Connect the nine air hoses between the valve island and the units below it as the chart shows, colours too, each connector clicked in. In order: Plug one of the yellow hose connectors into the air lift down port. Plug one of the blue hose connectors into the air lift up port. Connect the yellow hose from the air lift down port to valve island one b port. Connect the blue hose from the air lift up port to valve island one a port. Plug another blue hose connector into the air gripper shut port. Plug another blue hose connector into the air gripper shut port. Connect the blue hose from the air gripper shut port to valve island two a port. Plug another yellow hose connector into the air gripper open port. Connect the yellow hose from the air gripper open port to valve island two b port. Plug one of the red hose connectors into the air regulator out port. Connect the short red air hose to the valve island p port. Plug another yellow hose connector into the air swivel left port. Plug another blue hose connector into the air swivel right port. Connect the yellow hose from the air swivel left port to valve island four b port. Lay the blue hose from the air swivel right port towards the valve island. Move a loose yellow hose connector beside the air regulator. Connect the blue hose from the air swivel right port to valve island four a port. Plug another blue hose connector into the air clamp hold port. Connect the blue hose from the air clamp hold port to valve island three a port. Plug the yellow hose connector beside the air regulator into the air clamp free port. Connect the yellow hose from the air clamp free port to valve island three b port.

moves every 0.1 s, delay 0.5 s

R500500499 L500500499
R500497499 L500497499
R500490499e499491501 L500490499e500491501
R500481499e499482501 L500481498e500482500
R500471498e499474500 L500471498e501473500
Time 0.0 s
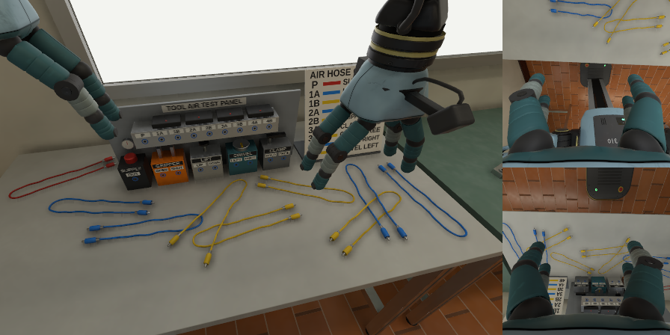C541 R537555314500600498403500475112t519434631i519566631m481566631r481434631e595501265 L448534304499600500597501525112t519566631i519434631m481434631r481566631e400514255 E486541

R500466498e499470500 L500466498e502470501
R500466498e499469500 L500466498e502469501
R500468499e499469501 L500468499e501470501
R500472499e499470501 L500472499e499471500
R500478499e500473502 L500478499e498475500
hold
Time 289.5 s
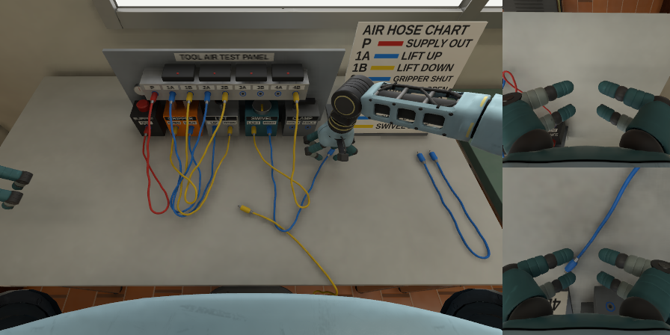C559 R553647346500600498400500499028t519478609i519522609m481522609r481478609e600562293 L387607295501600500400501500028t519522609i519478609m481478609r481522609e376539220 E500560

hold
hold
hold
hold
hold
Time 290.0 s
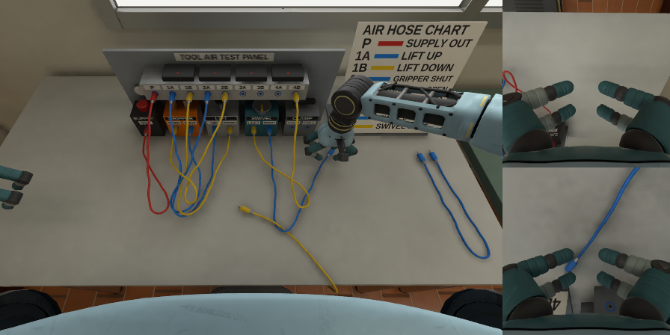C559 R553647346500600498400500499028t519478609i519522609m481522609r481478609e600562293 L387607295501600500400501500028t519522609i519478609m481478609r481522609e376539220 E500560

hold
hold
hold
hold
hold
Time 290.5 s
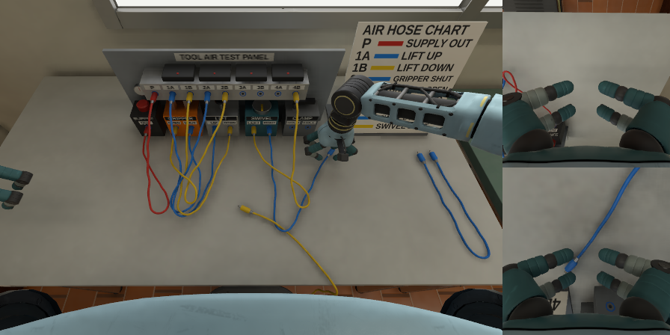C559 R553647346500600498400500499028t519478609i519522609m481522609r481478609e600562293 L387607295501600500400501500028t519522609i519478609m481478609r481522609e376539220 E500560

hold
hold
hold
hold
hold
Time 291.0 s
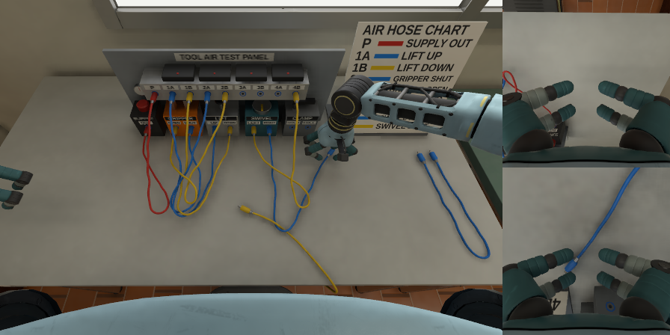C559 R553647346500600498400500499028t519478609i519522609m481522609r481478609e600562293 L387607295501600500400501500028t519522609i519478609m481478609r481522609e376539220 E500560

hold
hold
hold
hold
hold
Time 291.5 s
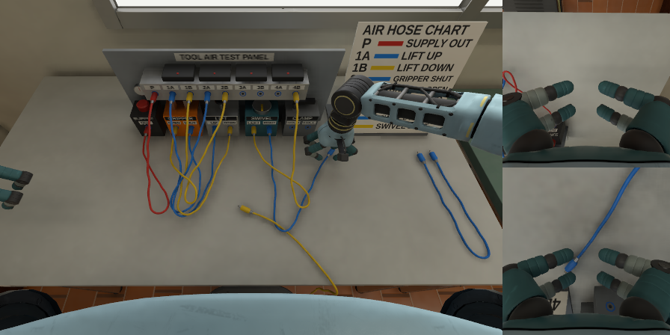C559 R553647346500600498400500499028t519478609i519522609m481522609r481478609e600562293 L387607295501600500400501500028t519522609i519478609m481478609r481522609e376539220 E500560

hold
hold
hold
hold
L517503502500495500500
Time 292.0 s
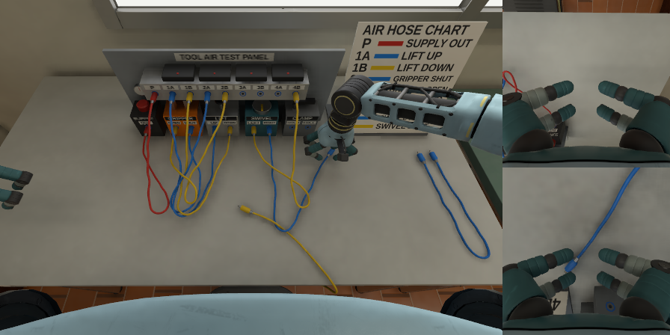C559 R553647346500600498400500499028t519478609i519522609m481522609r481478609e600562293 L387607295501600500400501500028t519522609i519478609m481478609r481522609e376539220 E500560

L535507504500491500500
L556512507500485500500
L571515509500481500500
L581517509500479500500
L586517509500479499500
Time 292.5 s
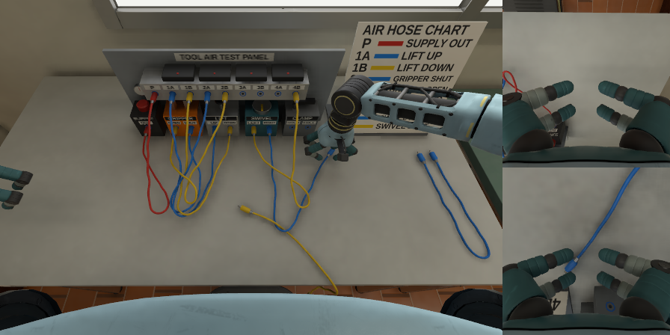C559 R553647346500600498400500499028t519478609i519522609m481522609r481478609e600562293 L388607295501600500400501500028t519522609i519478609m481478609r481522609e376540220 E500560

L587516508500479499500
L586515507500479499500
L585515507500479499500e517542578
L585516506501479499500e528542579
L585517506501479499500e538541578
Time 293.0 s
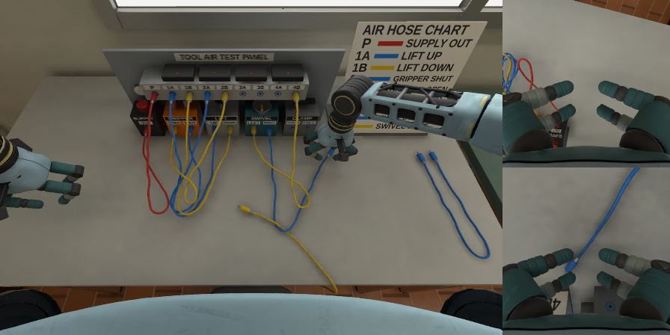C559 R553647346500600498400500499028t519478609i519522609m481522609r481478609e600562293 L410612299500600499402500479028t519522609i519478609m481478609r481522609e374543231 E500560

L585517505501480499500e548541574
L585517506500480499500e557539569
L586517506500479499500e565536563
L587518505500479499500
L587519503501478499500
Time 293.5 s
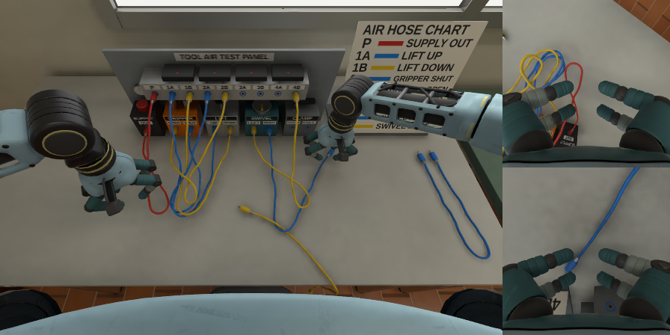C559 R553647345500600498400500499028t519478609i519522609m481522609r481478609e600562293 L442618302501600499412500453028t519522609i519478609m481478609r481522609e377558259 E500560

L585522501501476499500
L579526500501475499500
L563534498501476498500
L545542497501479498500
L525546496501485498500
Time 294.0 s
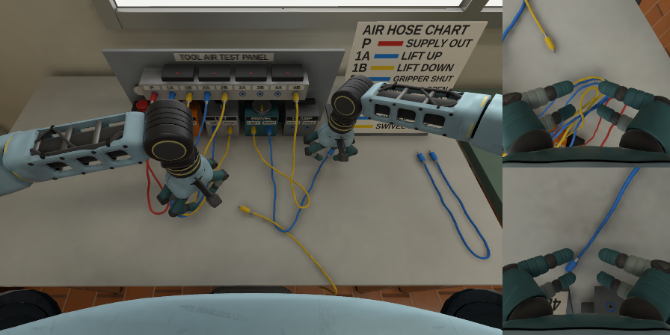C559 R552647345500600498400500499028t519478609i519522609m481522609r481478609e600562293 L475625304501600499428500431028t519522609i519478609m481478609r481522609e398573285 E500560

L511543496
L503531498501496499500
hold
L499508499
hold
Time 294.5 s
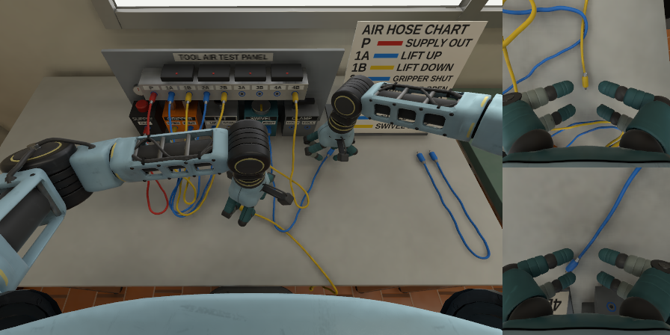C559 R552647345500600498400500499028t519478609i519522609m481522609r481478609e599562293 L500637304501600500452500412028t519522609i519478609m481478609r481522609e423584295 E500560

hold
hold
hold
hold
hold
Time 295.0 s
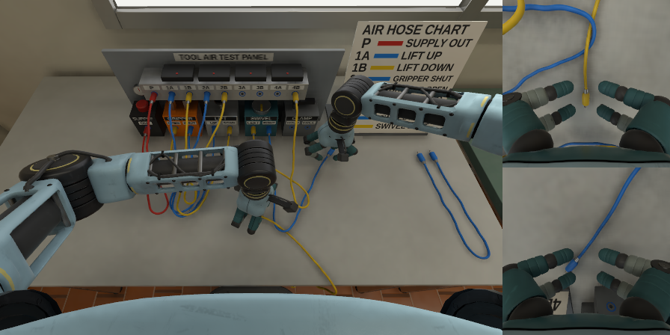C559 R552647345500600498400500499028t519478609i519522609m481522609r481478609e599562293 L503647304502600500456501410028t519522609i519478609m481478609r481522609e427589292 E500560

hold
hold
L497511501500501500500t500495500i500505500m500505500r500495500
L495521502500502500500
L494528502t500495500i500505500e499504496
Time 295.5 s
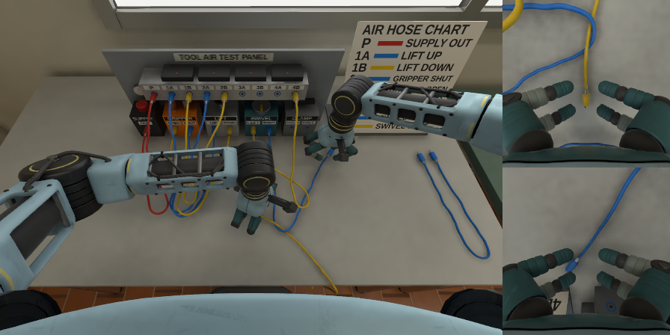C559 R552647345500600498400500499028t519478609i519522609m481522609r481478609e599562293 L503647304502600500456502410028t519522609i519478609m481478609r481522609e427589292 E500560

L496527501t500495500i500505500m500505500r500495500
L497522501t500495500i500505500m500505500r500495500
L498516500t500495500i500505500m500505500r500495500
L498510500t500495500i500505500m500505500r500495500
L498508500t500495500i500505500m500499501r500501501
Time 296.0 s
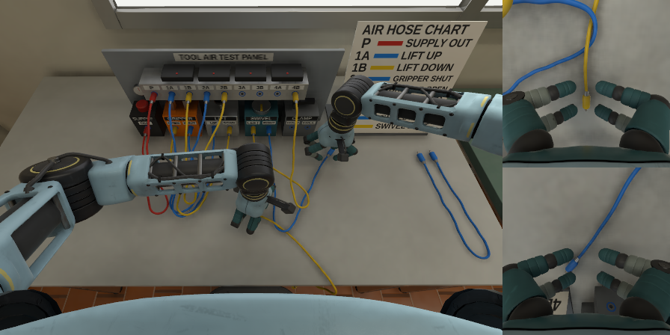C559 R552647345500600498400500499028t519478609i519522609m481522609r481478609e599562293 L502650304502600500455501410020t519518609i519481609m481481609r481519609e426590292 E500560

Lt500495501i500504501m500499501r500501501
Lt500496501i500504501
Lt500496501i500504501
L498506499t500498498i500505497m500505498r500496498
L498503499t500494495i500510493m500510494r500490494
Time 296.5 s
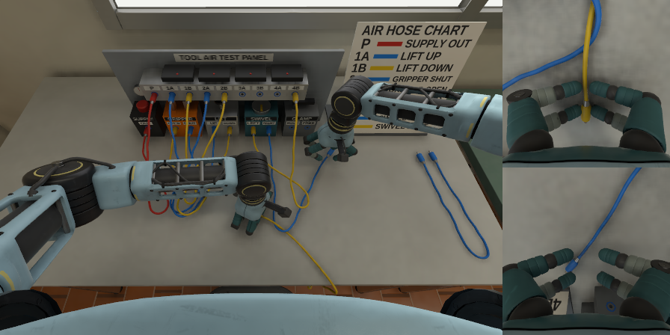C559 R552648345500600498400500499028t519478609i519522609m481522609r481478609e599562293 L501657305502600501455502411006t519510609i519488608m481487608r481513608e426591291 E500560

L498499499t500491492i500515488m500515489r500485489
L499491499m500514491r500486491
L499483499i500514490m500513491
L500474499t500492494
L499470499
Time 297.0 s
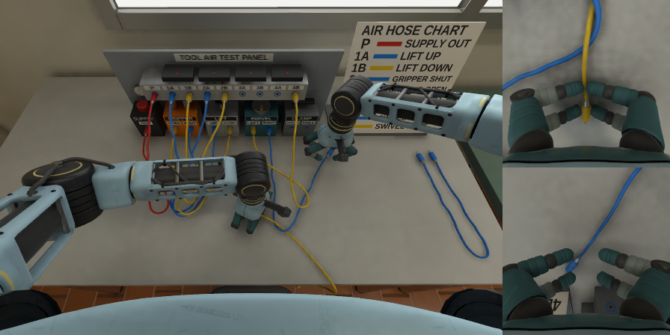C559 R552648346500600498400500499028t519478609i519522609m481522609r481478609e599562294 L501657306503600501455502411001t519507608i519490608m481487607r481513607e426591291 E500560

L499470499
L499473499
L499481499
hold
L499495499
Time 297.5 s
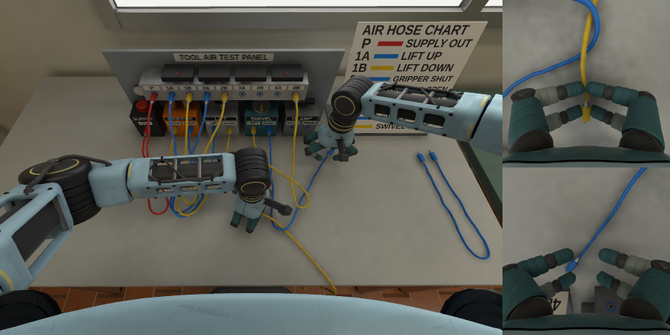C559 R552647345500600498400500499028t519478609i519522609m481522609r481478609e599562293 L501652305503600500455502411000t519507608i519491607m481489607r481512607e426590291 E500560

hold
hold
Lt500491493
hold
hold
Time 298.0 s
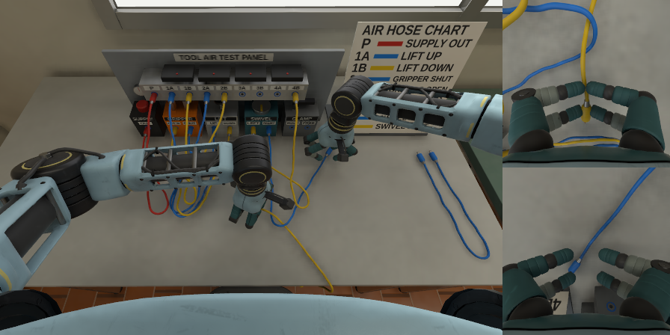C559 R552648345500600498400500499028t519478609i519522609m481522609r481478609e599562293 L501644305503600500455502411000t519507608i519491608m481489607r481512607e425588293 E500560

hold
hold
hold
L498499498500499500500
L486493496500494500500
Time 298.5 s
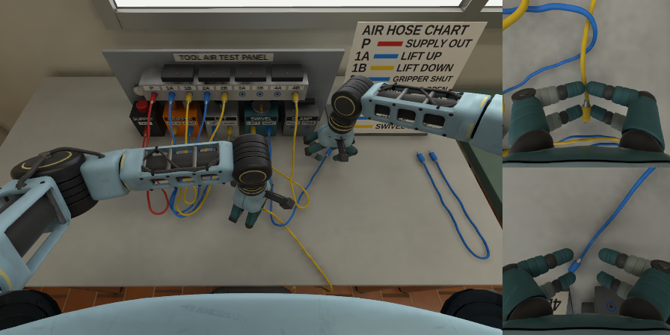C559 R552648345500600498400500499028t519478609i519522609m481522609r481478609e599562293 L501644305502600500455501411000t519507608i519491607m481489607r481512607e425588293 E500560

L472487493500487500500
L454478489500479500500e456491488
L440473485500474501500
L431470484500473501500
L426471484500475502500
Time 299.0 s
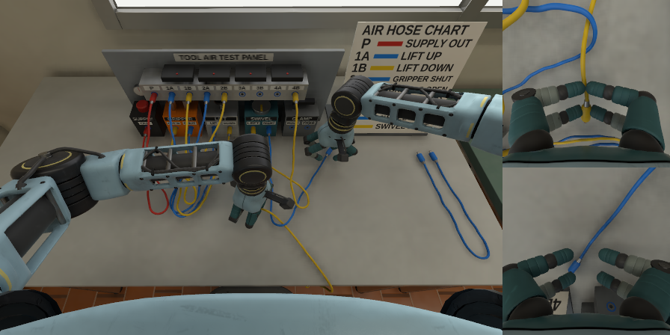C559 R552648345500600498400500499028t519478609i519522609m481522609r481478609e599562293 L501644305502600500455501411000t519507608i519491607m481489607r481512607e425588293 E500560

L423476488499481502500
L421481491499487502500
L420487494499492501500
L419490495499495501500
L422492495500496501500
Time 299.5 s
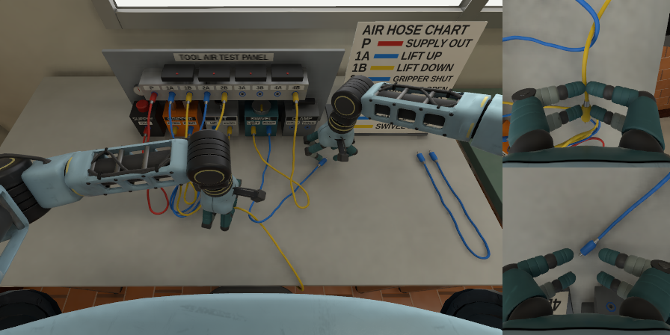C559 R552647345500600498400500499028t519478609i519522609m481522609r481478609e600562293 L482635301503600501481502402000t519507608i519492607m481489607r481512607e409584288 E500560

L427492496500497501500
L439493497500497501500
L451494498
L469496499
L483498499
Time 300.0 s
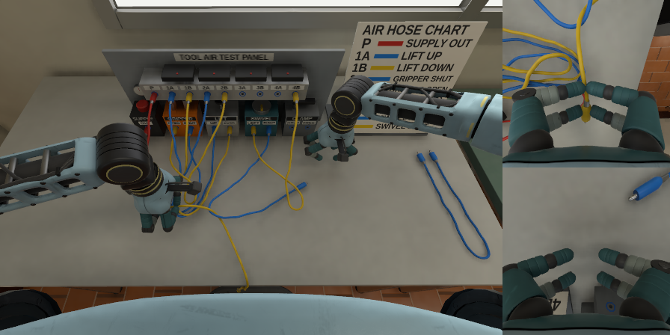C559 R552647345500600498400500499028t519478609i519522609m481522609r481478609e600562293 L453629298502600501497501400000t519507608i519492607m481489607r481512607e385572269 E500560

hold
hold
hold
hold
hold
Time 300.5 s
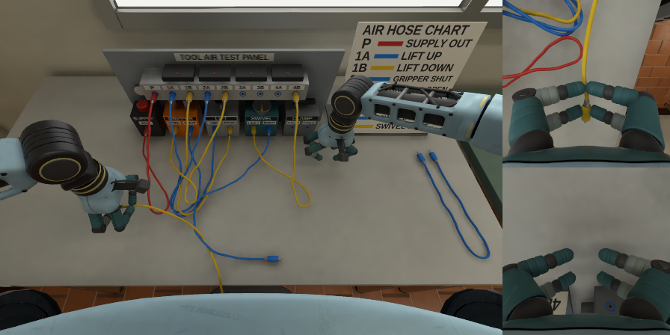C559 R553647345500600498400500499028t519478609i519522609m481522609r481478609e600562293 L433627298501600501500501400000t519507608i519492607m481489607r481512607e375557251 E500560

hold
L501500499
hold
hold
L501499499
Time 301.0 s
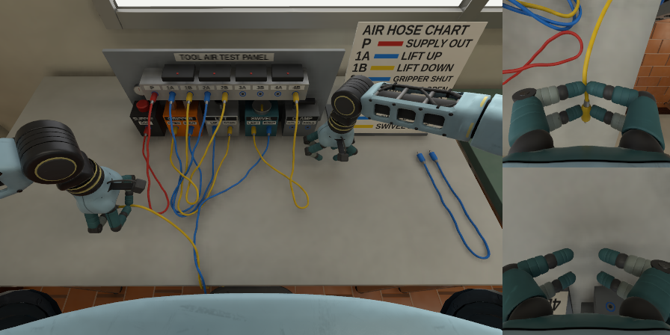C559 R553647345500600498400500499028t519478609i519522609m481522609r481478609e600562293 L432627297501600501500501400000t519507608i519492607m481489607r481512607e374556249 E500560

hold
hold
hold
hold
hold
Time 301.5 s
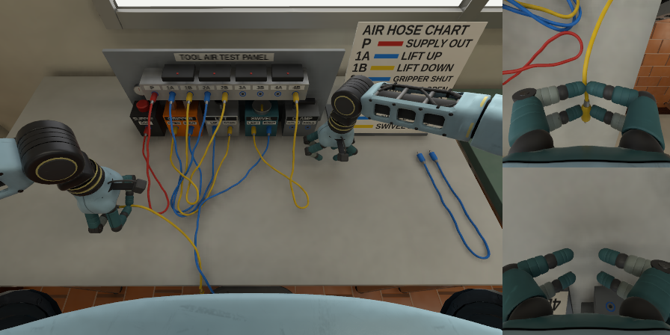C559 R553647345500600498400500499028t519478609i519522609m481522609r481478609e600562293 L432627297501600501500501400000t519507608i519492607m481489607r481512607e374557249 E500560

hold
hold
hold
Lm500513490
hold
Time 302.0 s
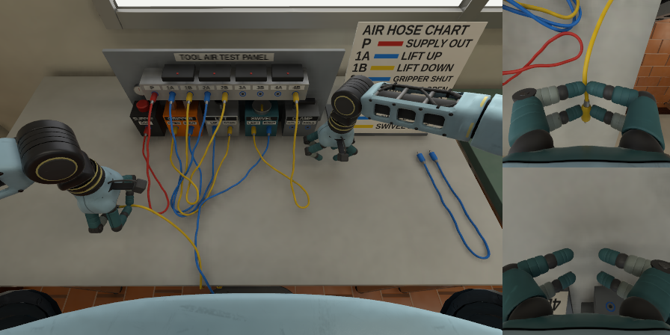C559 R553647345500600498400500499028t519478609i519522609m481522609r481478609e600562293 L432627297501600501500501400000t519507608i519492607m481489607r481512607e374557250 E500560

hold
hold
hold
hold
R508488493
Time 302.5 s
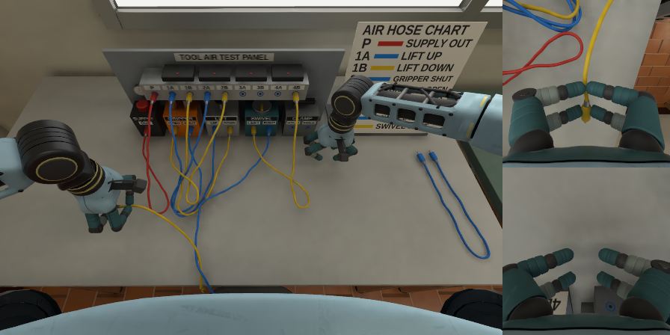C559 R553647345500600498400500499028t519478609i519522609m481522609r481478609e600562293 L432627297501600501500501400000t519507608i519492607m481489607r481512607e374557250 E500560

R517476486
R531467474e534480474
R543464464e544478460
R552465456e547478450
R557467452
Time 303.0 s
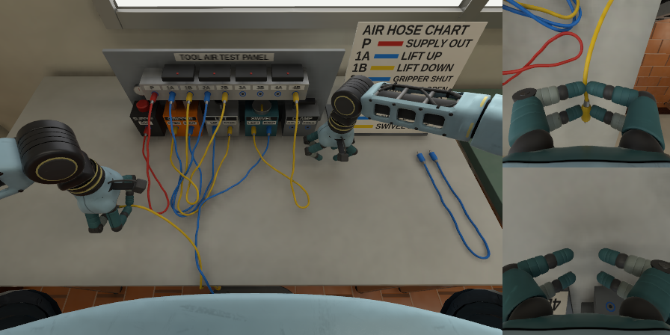C559 R553647345500600498400500499028t519478609i519522609m481522609r481478609e600562293 L432627297501600501500501400000t519507608i519492607m481489607r481512607e374557250 E500560

R558466450
R559465449
R559464450
R560464450
R559463450
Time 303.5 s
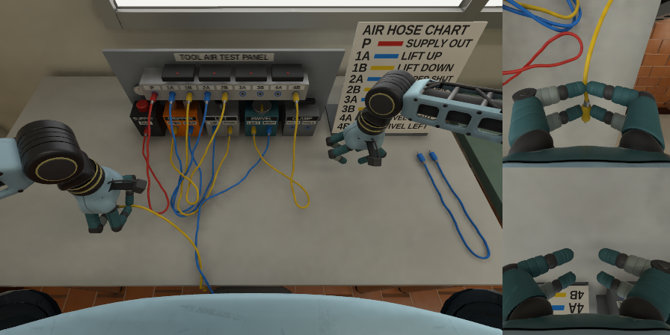C559 R566635335500600499400500499028t519478609i519522609m481522609r481478609e612556283 L432627297501600501500501400000t519507608i519492607m481489607r481512607e374556249 E500560

R558463450
R556463452
R553465455
R545471462e494504447
R535478469e493505461
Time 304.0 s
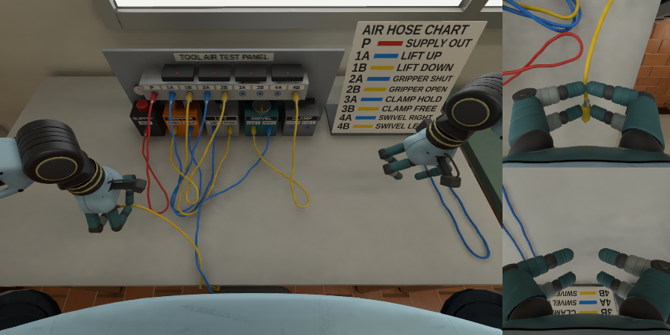C559 R588622317500600500400500499028t519478609i519522609m481522609r481478609e626551255 L432627298501600501500501400000t519507608i519492607m481489607r481512607e374557250 E500560

R522486480e495505477
R512492489
hold
hold
hold
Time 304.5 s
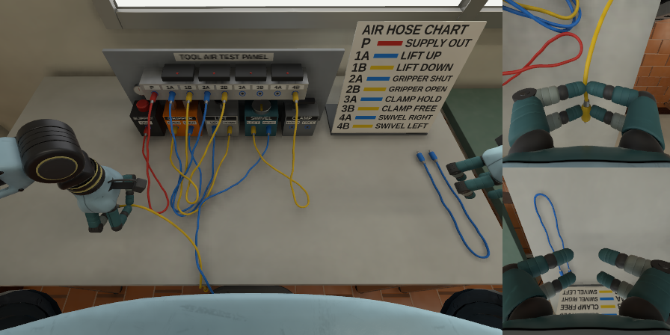C559 R608609300499600499400499499028t519478609i519522609m481522609r481478609e627551228 L432626298501600501500501400000t519507608i519492607m481489607r481512607e374557250 E500560

hold
hold
hold
hold
R499499499
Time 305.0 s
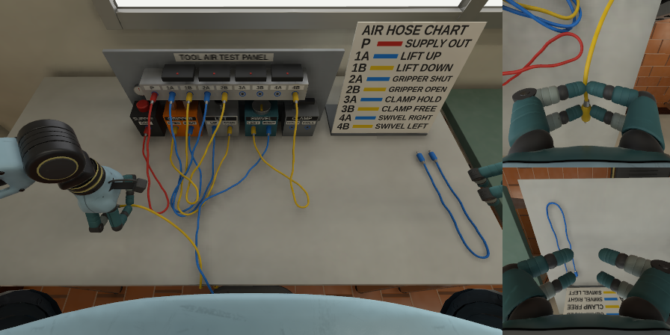C559 R613607297500600498400500499028t519478609i519522609m481522609r481478609e626553222 L432627298501600501500501400000t519507608i519492607m481489607r481512607e374557250 E500560

hold
hold
hold
hold
hold
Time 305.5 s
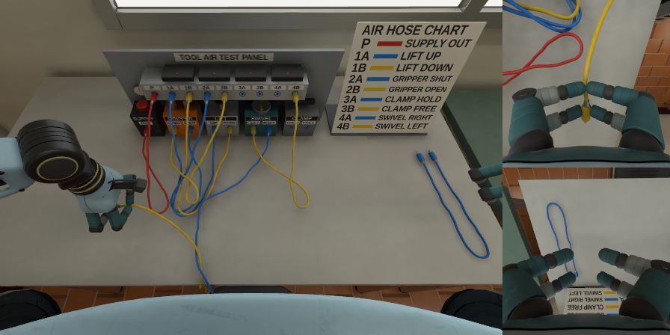C559 R613607297500600498400500499028t519478609i519522609m481522609r481478609e626553222 L432627298501600501500501400000t519507608i519492607m481489607r481512607e374557250 E500560

hold
hold
B500502502
B500504503
B501505505
